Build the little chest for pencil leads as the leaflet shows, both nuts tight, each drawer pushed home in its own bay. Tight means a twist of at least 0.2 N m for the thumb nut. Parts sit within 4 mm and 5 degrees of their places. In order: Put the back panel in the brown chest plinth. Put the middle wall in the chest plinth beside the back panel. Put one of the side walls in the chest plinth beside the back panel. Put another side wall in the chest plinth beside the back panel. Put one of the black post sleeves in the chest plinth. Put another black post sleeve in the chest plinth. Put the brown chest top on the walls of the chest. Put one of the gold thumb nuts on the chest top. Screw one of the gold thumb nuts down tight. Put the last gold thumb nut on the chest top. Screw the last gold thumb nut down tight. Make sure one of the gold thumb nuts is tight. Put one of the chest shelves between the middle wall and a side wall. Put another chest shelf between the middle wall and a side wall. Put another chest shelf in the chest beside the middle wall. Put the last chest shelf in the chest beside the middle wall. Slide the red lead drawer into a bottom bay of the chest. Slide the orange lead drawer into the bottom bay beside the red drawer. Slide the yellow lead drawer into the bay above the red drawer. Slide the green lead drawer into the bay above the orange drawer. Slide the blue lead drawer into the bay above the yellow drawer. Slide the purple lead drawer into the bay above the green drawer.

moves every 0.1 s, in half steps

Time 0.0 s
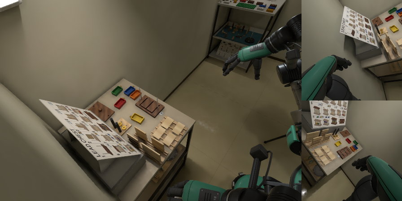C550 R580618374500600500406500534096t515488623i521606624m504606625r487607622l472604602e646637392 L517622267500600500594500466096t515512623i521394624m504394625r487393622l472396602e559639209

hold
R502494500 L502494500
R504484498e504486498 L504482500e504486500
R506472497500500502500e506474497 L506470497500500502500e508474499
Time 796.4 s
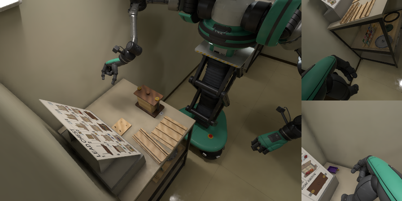C550 R426647411463574444419504558037t515511624i515583626m506544574r490540566l479539560e475586504 L615705334500600499598500518013t515467624i524439625m507439625r490460566l479461560e681643405

R409476483492498501500
R408478489494498503500
R409484495
R407482499498500500500
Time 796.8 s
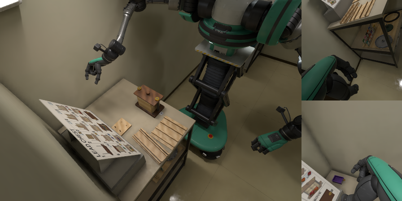C550 R406642409463572441418505557037t515511624i515583626m506544574r490540566l479539560e474585500 L615705334500600499598500518013t515467624i524439625m507439625r490460566l479461560e681642405

R408484503
R418486506
R434488506
R452494506
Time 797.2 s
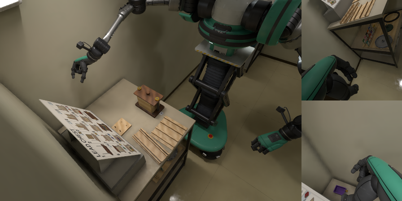C550 R389639410464572440418506557037t515511624i515583626m506544574r490540566l479539560e474586494 L615705334500600499598500518013t515467624i524439625m507439625r490460566l479461560e681642405

R466498504
R482498502
hold
hold
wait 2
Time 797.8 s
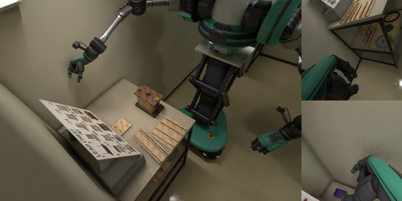C550 R386639411463572441418505557037t515511624i515583626m506544574r490540566l479539560e474586492 L615705334500600499598500518013t515467624i524439625m507439625r490460566l479461560e681642405

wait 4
R500502500 L500502500
R502510502e499516506 L500508500e500508500
R502520502e497532508 L500518500e500518500
R500532502e497544508 L500528502e500528500
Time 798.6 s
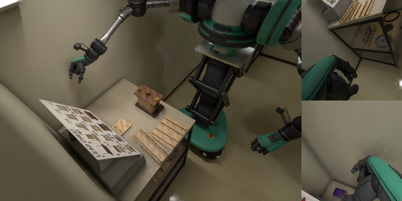C550 R387641411463572441418505557037t515511624i515583626m506544574r490540566l479539560e474590492 L615707334500600499598500518013t515467624i524439625m507439625r490460566l479461560e680644405

R498536500e495550507 L500536500e500534500
R500546500e495554505 L500544500e500540498
R500552500e495558505 L500552500e498544498
R500550500e495558505 L500548500500500498500e498544498
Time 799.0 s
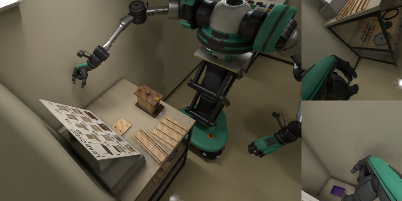C550 R386652411463572441418505557037t515511624i515583626m506544574r490540566l479539560e473602494 L615717334500600500598500518013t515467624i524439625m507439625r490460566l479461560e680652405

R500546498e495556505 L500544500e498542498
R500542500e495552505 L502542500e498540500
R500542500e495550505 L502542500e498538500
R500540500e495548505 L500538500e498536500
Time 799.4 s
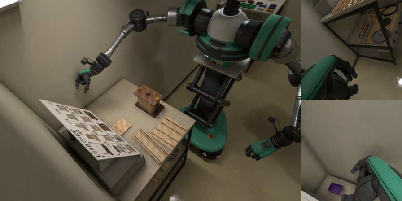C550 R386662411463572441418505557037t515511624i515583626m506544574r490540566l479539560e471613495 L615727334501600499598499518013t515467624i524439625m507439625r490460566l479461560e680661405

R500538500e495546505 L500536500e498536500
R500536500e495544505 L500536500e498536500
R500536498e495546505 L500536502502500500500e498536500
R498536500502500498500e493546505 L500536500e498536500
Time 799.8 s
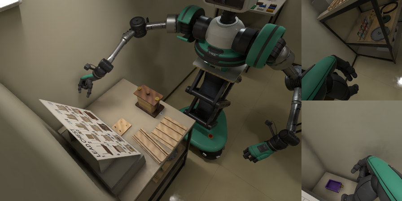C550 R386670411463572441418505557037t515511624i515583626m506544574r490540566l479539560e470623496 L615735334501600500598499517013t515467624i524439625m507439625r490460566l479461560e679669405

R500540500e493548505 L500540500e498538500
R500544500500500500500e493552507 L500542500e498538500
R500540500e493552507 L500540500e498538502
R500538500e493550507 L500540500e498538502
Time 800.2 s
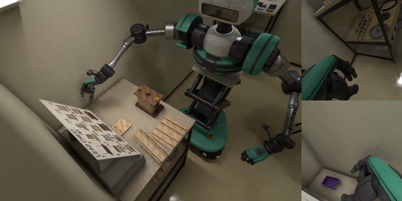C550 R386679411464572441418506557037t515511624i515583626m506544574r490540566l479539560e469634497 L615744334501600500598499518013t515467624i524439625m507439625r490460566l479461560e679677405

R500542500e493554507 L500542500e496540502
R500542500e493554507 L500542500e496540502
R500542500e493554507 L500540500e496538502
R500538500e493552507 L500540500e496538502
